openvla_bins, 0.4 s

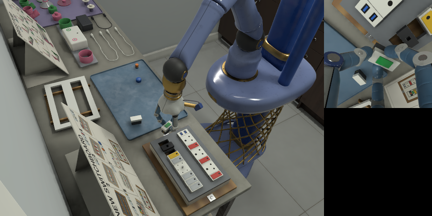R 27 56 1046, -5 67 74, -68 53 -51, 21, tips 0 -17 146, 17 9 146, -17 9 146. Base. Camera 927, 5 -67 -74

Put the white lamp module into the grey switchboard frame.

136 164 102 126 159 162 11 128 128 128 128 128 128 129 129 127 128 128 128
